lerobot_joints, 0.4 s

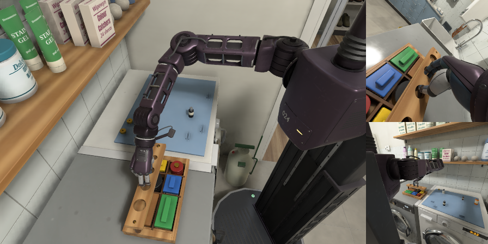R joints 89 38 -115 89 106 -28 -26, 532 -71 955, 1 1 -100, 42 91 2, 24, tips 13 21 104, 20 57 105, 5 57 105, -8 36 47, -18 35 43. Torso joints 754. Base. Camera 520 323 1603, -18 -67 -72, -96 27 -1
{"j1.pos": 88.5, "j2.pos": 37.6, "j3.pos": -114.9, "j4.pos": 88.5, "j5.pos": 106.5, "j6.pos": -28.2, "j7.pos": -26.3, "grip.pos": 29, "thumb_x.pos": 12.9, "thumb_y.pos": 21.0, "thumb_z.pos": 104.0, "index_x.pos": 19.8, "index_y.pos": 57.2, "index_z.pos": 105.2, "middle_x.pos": 4.9, "middle_y.pos": 57.2, "middle_z.pos": 105.2, "ring_x.pos": -8.1, "ring_y.pos": 35.7, "ring_z.pos": 47.1, "little_x.pos": -18.3, "little_y.pos": 35.3, "little_z.pos": 42.9, "t1.pos": 753.8, "forward.pos": 0.0, "left.pos": 0.0, "turn_left.pos": 0.0}

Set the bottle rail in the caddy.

{"j1.pos": 88.8, "j2.pos": 37.5, "j3.pos": -115.5, "j4.pos": 88.7, "j5.pos": 106.4, "j6.pos": -27.5, "j7.pos": -26.1, "grip.pos": 11, "thumb_x.pos": 14.9, "thumb_y.pos": 41.8, "thumb_z.pos": 97.1, "index_x.pos": 18.6, "index_y.pos": 46.9, "index_z.pos": 102.2, "middle_x.pos": 4.7, "middle_y.pos": 47.3, "middle_z.pos": 101.4, "ring_x.pos": -8.1, "ring_y.pos": 35.8, "ring_z.pos": 46.9, "little_x.pos": -17.9, "little_y.pos": 34.5, "little_z.pos": 42.7, "t1.pos": 751.4, "forward.pos": 0.1, "left.pos": 0.0, "turn_left.pos": 0.0}
